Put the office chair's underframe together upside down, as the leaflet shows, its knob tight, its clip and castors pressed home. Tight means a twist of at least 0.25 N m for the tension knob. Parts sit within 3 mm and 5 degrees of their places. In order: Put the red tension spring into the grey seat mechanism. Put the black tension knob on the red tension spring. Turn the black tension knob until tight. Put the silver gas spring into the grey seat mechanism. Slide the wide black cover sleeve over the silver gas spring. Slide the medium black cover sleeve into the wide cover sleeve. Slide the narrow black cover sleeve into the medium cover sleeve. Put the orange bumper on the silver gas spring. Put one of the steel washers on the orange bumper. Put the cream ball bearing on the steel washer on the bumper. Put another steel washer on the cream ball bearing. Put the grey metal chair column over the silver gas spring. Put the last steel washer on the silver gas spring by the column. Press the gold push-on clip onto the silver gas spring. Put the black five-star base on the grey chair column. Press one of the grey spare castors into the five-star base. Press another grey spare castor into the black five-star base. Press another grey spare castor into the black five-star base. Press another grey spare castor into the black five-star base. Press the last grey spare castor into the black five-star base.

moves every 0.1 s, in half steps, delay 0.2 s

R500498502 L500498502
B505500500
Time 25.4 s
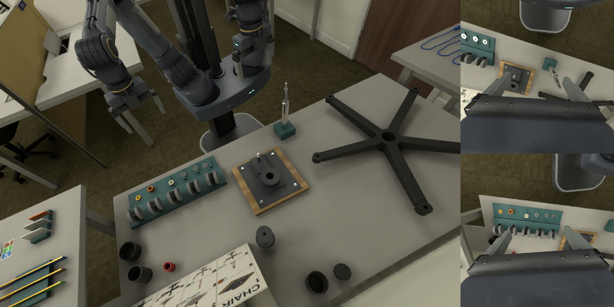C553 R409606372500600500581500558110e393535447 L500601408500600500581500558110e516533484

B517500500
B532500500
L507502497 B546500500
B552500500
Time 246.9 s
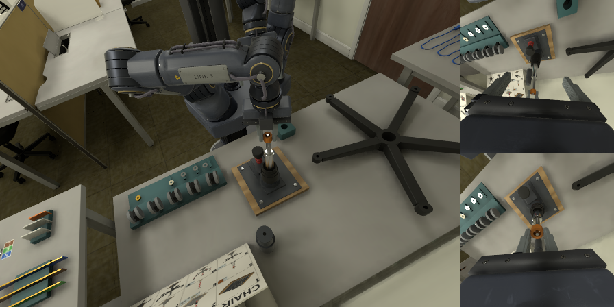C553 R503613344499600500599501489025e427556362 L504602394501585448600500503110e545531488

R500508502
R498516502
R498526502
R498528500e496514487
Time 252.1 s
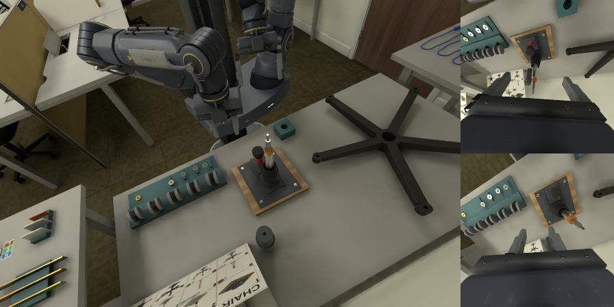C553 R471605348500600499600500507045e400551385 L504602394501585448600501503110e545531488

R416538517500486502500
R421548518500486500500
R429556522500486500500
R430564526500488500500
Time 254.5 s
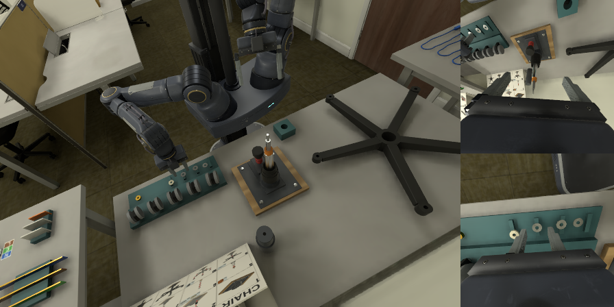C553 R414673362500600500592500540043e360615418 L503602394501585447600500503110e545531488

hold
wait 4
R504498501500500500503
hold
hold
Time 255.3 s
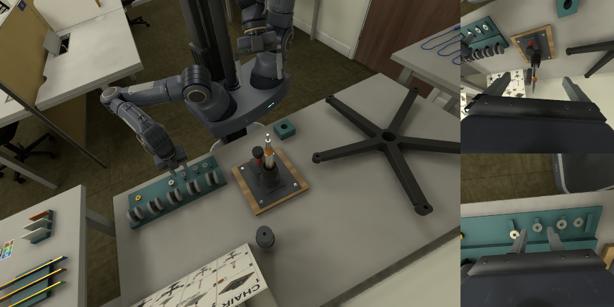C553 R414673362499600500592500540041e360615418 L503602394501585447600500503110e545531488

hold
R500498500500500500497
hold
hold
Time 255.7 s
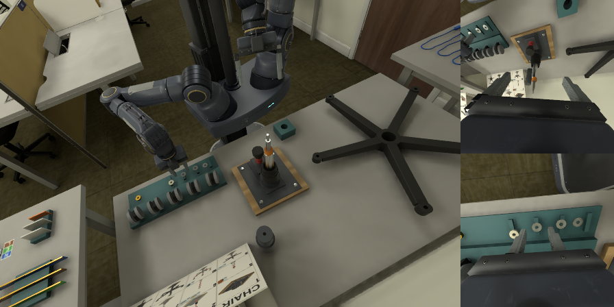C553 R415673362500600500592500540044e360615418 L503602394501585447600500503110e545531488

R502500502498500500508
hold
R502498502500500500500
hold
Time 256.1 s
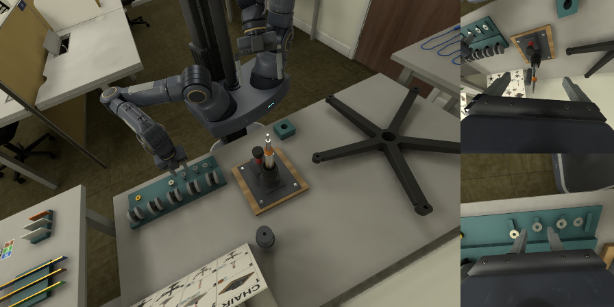C553 R414673362500600500592500540041e360615418 L503602394501585447600500503110e545531488

hold
R500504500500500500497
R500510500500500500496
R502516500500500500508
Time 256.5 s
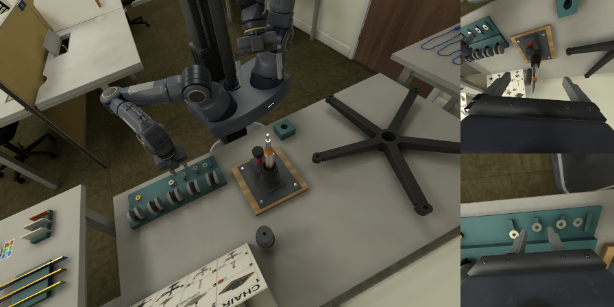C553 R414673362500600500592500540042e360615418 L503602394501585447600500503110e545531488

R502520500
R502520500500500500497
R502518502
R500514502
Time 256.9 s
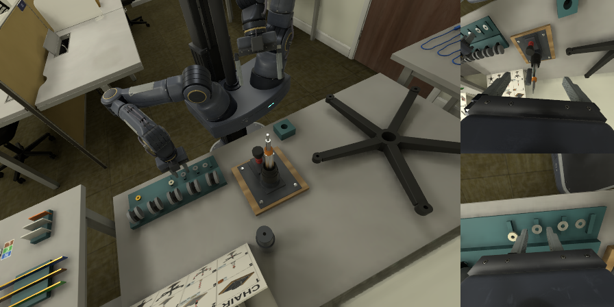C553 R414677362500600500592500540040e360618418 L503602394501585447600500503110e545531488

R500510500
R500504500500500500508
hold
hold
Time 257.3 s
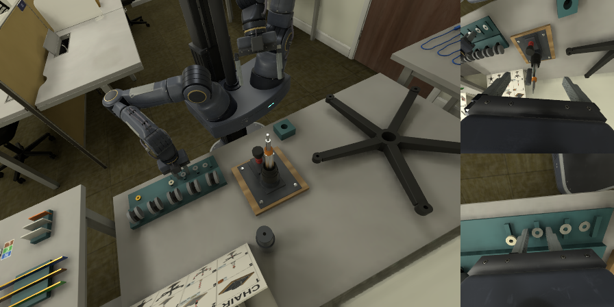C553 R414680362500600500592500540035e360619418 L503602394501585447600500503110e545531488

hold
R502498500500500500497
hold
hold
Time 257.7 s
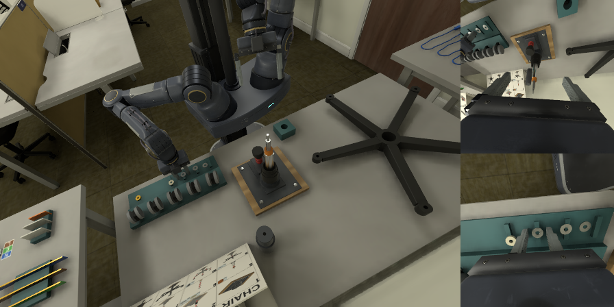C553 R414680362500600500592500540038e360619418 L503602394501585447600500503110e545531488

hold
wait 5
R502498502500500502497
R502498502500500502496
R502498502500500500509
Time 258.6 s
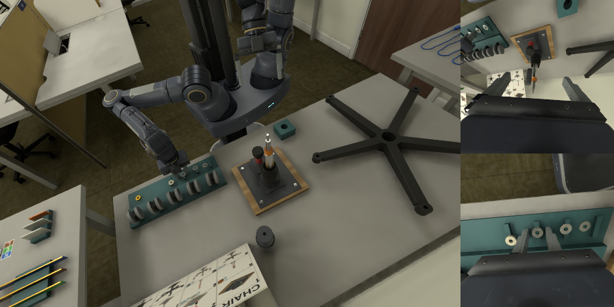C553 R414680362500600500592500540034e360619418 L503602394501585447600500503110e545531488

hold
R500500500498500500497
hold
R502498502500500500497
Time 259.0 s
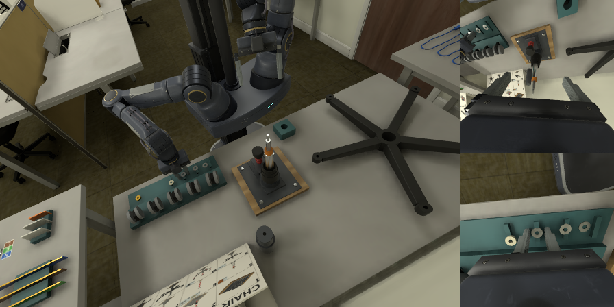C553 R414680362500600501592500540030e360618418 L503602394501585447600500503110e545531488

hold
hold
R500498500500500500497
hold
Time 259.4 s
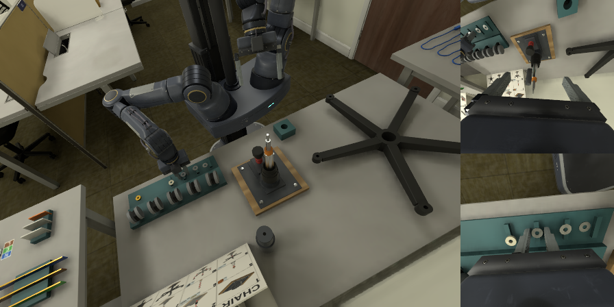C553 R414680362500600500592500540030e360619418 L503602394501585447600500503110e545531488

hold
hold
R502500500500500500497
hold
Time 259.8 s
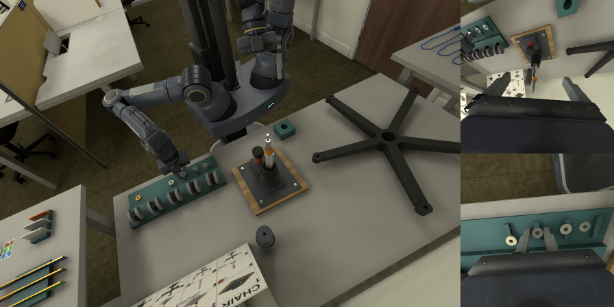C553 R414680362500600500592500540025e360618418 L503602394501585447600500503110e545531488

R502500502500500500497
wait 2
R502498500500500500496
R502498500500500500509
hold
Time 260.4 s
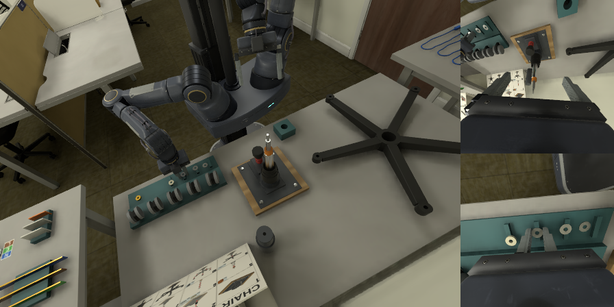C553 R414680362500600500592500540022e360618418 L503602394501585447600500503110e545531488

hold
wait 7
R500478502e500494500
R500452500 Le500500500
R500426502e500460500
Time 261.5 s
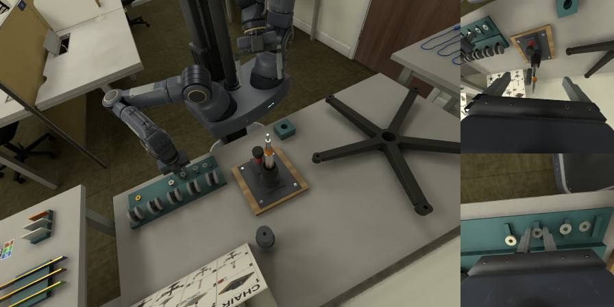C553 R414678362500600500592500540023e360618418 L503602394501585448600500503110e545532488

R500408502 Le498492498
R508406499500502500500
R521404496500504500500
R535408488500508500500
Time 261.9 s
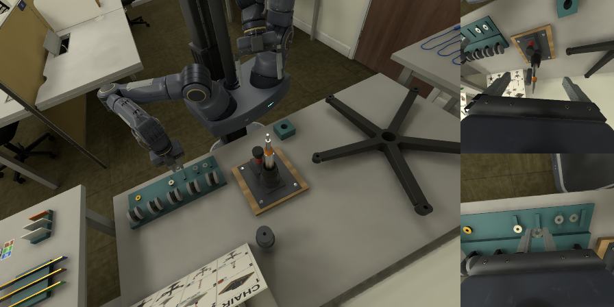C553 R415660362500600500592500540023e360608417 L503602394501585448600500503110e544532487

R548418482500510500500
R559426478502512500500
R564434475502514500500e529440428
R568434472500516500500
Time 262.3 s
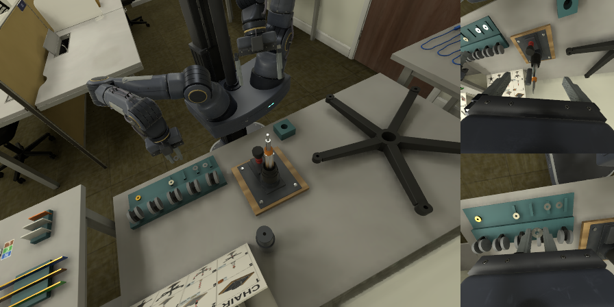C553 R424642358499600500594501533023e364593406 L503602394501585447600500503110e545531488

R570434472498516498500
R568436474498516498500
R566436473500516500500
R566432471500516500500
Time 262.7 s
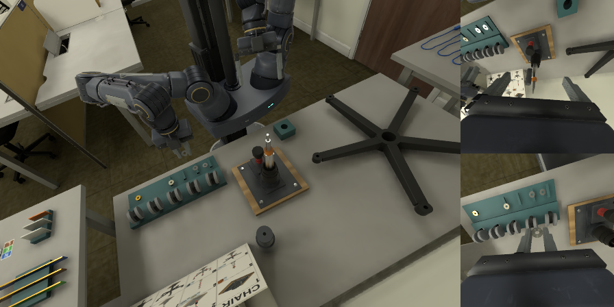C553 R438629352500600500598500522023e373580393 L503602394501585447600500503110e545532488

R566432473500514500500e558444460
R567434476500514500500
R571438478498516500500
R576446483498514500500
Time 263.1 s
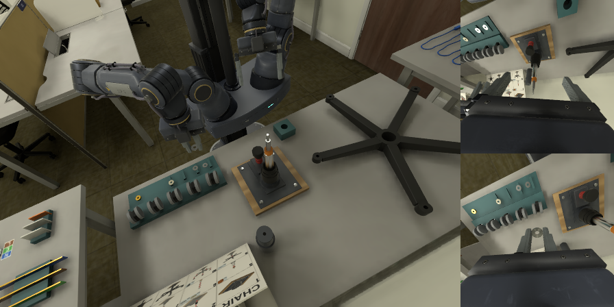C553 R453614345499600501599501510023e386566383 L503602394501585448600500503110e545532488

R579458488498512498500e568456474
R580472496500510498500
R579484502500510500500
R578492508498508500500e557488466
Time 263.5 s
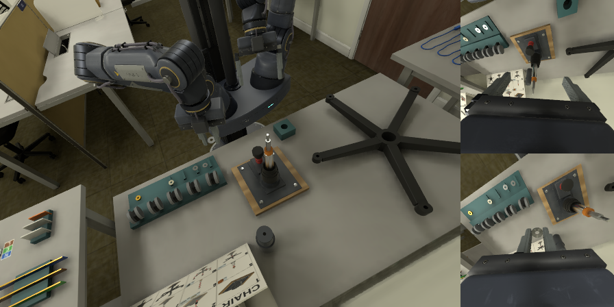C553 R470605342499600501600501501023e401555378 L504602394501585447600500503110e545531488

R577494510498508498500
R579496512500506498500
R577498512500506500500e559508458
R579500512498506500500
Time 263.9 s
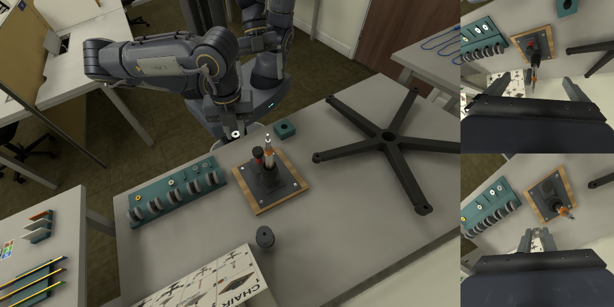C553 R486604343499600501600501495023e414554370 L504602394501585448600500503110e545531488

R573502511498508498500
R555510508
R536522504e527516476
R514522503500502500500
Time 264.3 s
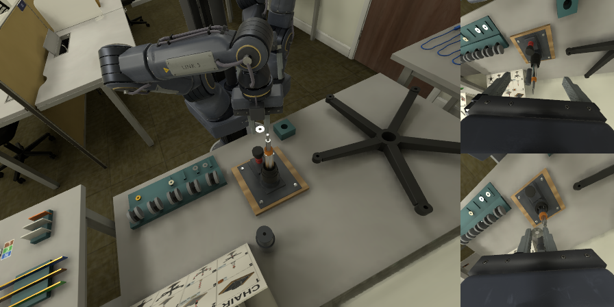C553 R500604345500600500599500490023e424555364 L504602394501585448600500503110e545531488

R502516502
R500506502
R500502502
hold
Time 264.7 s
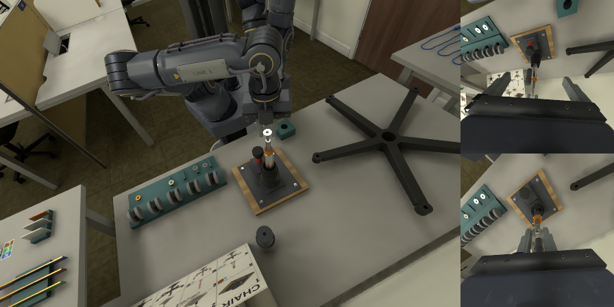C553 R503609345500600500599501489023e427557360 L504602394501585448600500503110e545531488

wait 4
R497498504
hold
R500498502
hold
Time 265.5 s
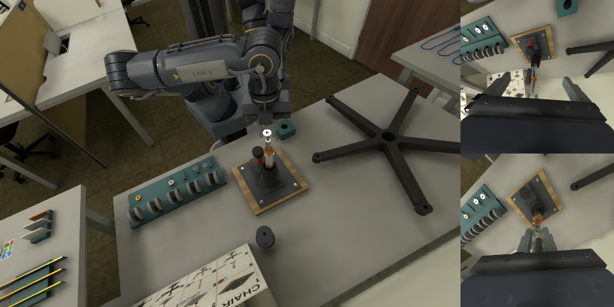C553 R503609345500600500599500489023e427557361 L504602394501585448600500503110e545531488

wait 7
R502500502
R502502502
R500502502
R500502502
R500502502
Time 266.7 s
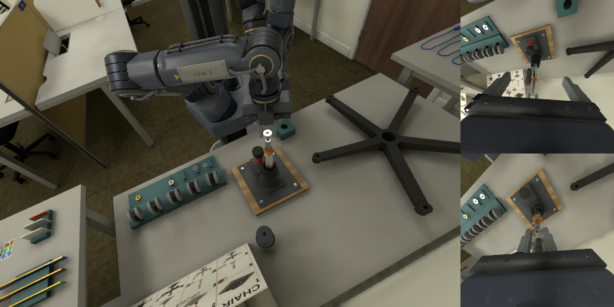C553 R503609345500600500599500489023e427558360 L504602394501585448600500503110e545531488

R500504502
R500504502
R500504502
R500506502
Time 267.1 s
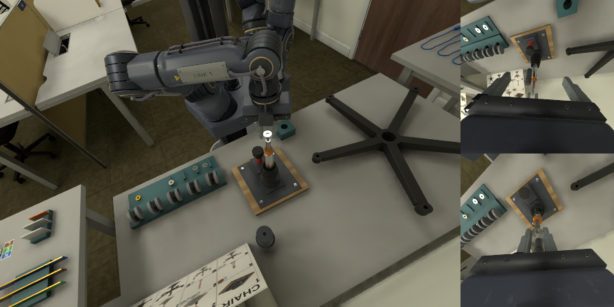C553 R503610345500600500599500489023e427558360 L504602394501585448600500503110e545531488

hold
hold
hold
hold
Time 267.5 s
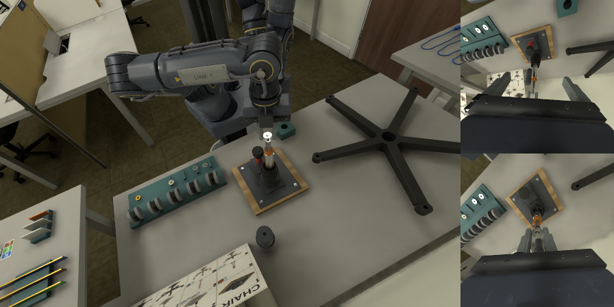C553 R503611345500600500599500489023e427558360 L504602394501585448600500503110e545531488

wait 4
R502500502
R502504502
R500506500
R500506500
R500508502
R499512504
